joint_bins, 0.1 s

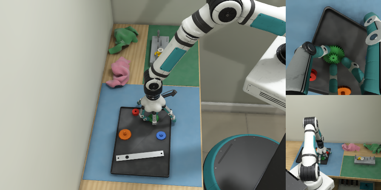R joints -42 58 93 0 30 -54, 472 369 24, 0 0 -100, -9 100 0, 35, tips 0 -24 147, 91 -29 145, 16 22 147, -16 21 147, -96 -31 142. Torso joints 808. Camera -72 1106 1307, 40 -49 -78, -80 -60 -3

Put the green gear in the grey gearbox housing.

128 127 129 128 128 128 33 128 128 128 128 128 128 128 128 128 128 128 128 128 128 128 128
